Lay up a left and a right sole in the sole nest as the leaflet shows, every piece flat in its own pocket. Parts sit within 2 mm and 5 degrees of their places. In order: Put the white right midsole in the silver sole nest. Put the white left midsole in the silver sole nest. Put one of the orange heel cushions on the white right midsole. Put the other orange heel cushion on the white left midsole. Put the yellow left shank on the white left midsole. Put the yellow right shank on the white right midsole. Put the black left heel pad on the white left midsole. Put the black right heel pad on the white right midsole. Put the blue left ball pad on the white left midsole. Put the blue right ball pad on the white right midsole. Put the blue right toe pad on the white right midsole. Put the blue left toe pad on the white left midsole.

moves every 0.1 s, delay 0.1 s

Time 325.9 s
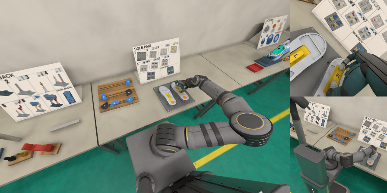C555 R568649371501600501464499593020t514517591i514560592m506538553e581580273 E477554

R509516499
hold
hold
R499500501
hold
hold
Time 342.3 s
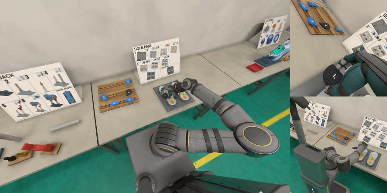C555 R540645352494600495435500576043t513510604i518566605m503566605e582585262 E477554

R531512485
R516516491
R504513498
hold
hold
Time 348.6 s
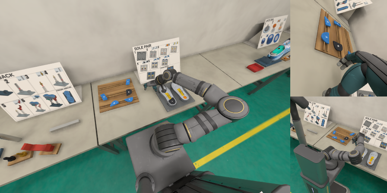C555 R505643366503599512403500525063t513501605i518577605m503577605e579585297 E477554

R450503510506480500500e483512542
R451505508505480501500
R450506507505481501500
R448507506505482501500
R447509505505484501500
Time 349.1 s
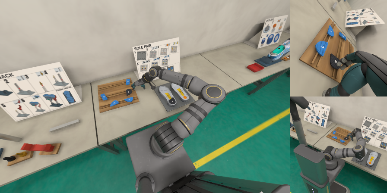C555 R483645370498598520400499495063t513501605i518577605m503577605e569589316 E477554

R450512504503488501500
R462514502502493501500
R476515501
R489511499
R496505500
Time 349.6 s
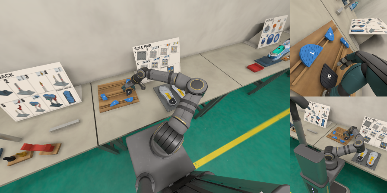C555 R468651371494597523401498484063t513501605i518577605m503577605e560592326 E477554

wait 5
R501499500
hold
hold
hold
R499504500t500502500i500497500m500498500
R498508501t500504500i500496500e498507504
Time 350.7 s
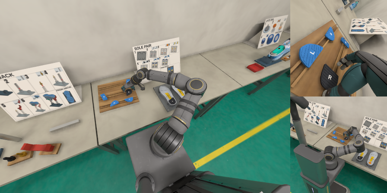C555 R468651371494597523401498484063t513501605i518577605m503577605e560592326 E477554

R498511502t500502500i500497500
R498511502t500503500i500497500m500499500
R499509502t500501500i500500501m500499500
R499507502
Ri500501500
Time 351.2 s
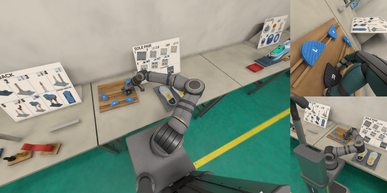C555 R467656372494597523401498484057t513505605i518574605m503575605e559595327 E477554

hold
hold
Rt500502500i500498500m500497500
Rt500505500i500495500m500495500
Rm500495500
Rt500504500i500494500m500495500
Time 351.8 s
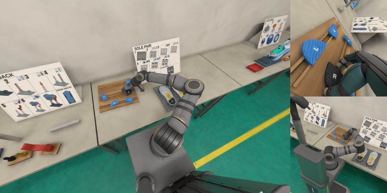C555 R467656372494597523401498484052t513508605i518572605m503571605e559595327 E477554

Rt500504500i500495500m500495500
Rt500504500i500495500m500495500
Rt500499500i500495500m501500500
Rt500501500i500499500m501500500
Rt500506500i500498500m500498500
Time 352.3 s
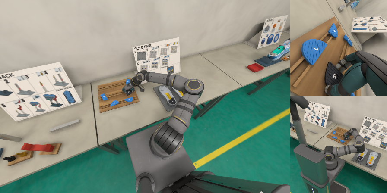C555 R467656372494597523401498484045t513509605i518567605m503567605e559595327 E477554

Rt500510499i500496500m500497500
hold
Ri500495499m500496499
Ri500494499
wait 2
R500497500
R500494500
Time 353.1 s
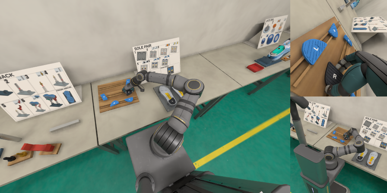C555 R467656372494597523401498484043t513511604i518566605m503567605e559595327 E477554

R500490499
R501488499
R501491499
hold
hold
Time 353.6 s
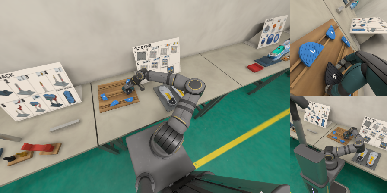C555 R467652372494597523401498484043t513511604i518566605m503567605e559594326 E477554

hold
R507492501498503499500
R516485501496507499500
R528481500495512499500
R536484500495516500500
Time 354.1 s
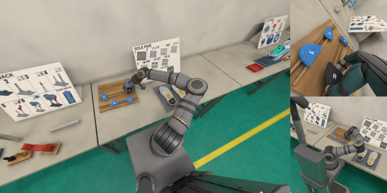C555 R472649372497598520400498491043t513511604i518566605m503567605e562591323 E477554

R541488500495519500500
R543492501496520500500e523486469
R543495500497521499500
R543497500497521499500
R543498500497521499500
